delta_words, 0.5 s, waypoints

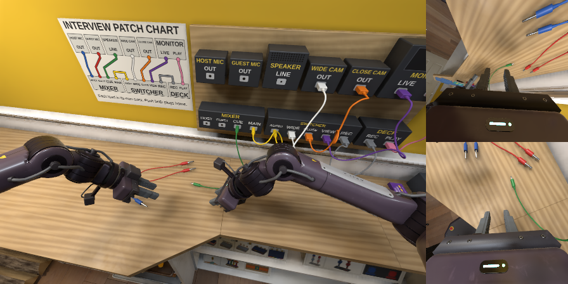R 11 556 309, -47 85 24, 46 1 89, 30. L -189 517 310, 60 79 15, -41 15 90, 31. Base. Head -2 44. Camera 655, 0 70 72, 100 0 0

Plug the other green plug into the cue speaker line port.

R left 21 down 18 away 32 ccw 3 L right 1 tipaway 0 close 1 B500500500
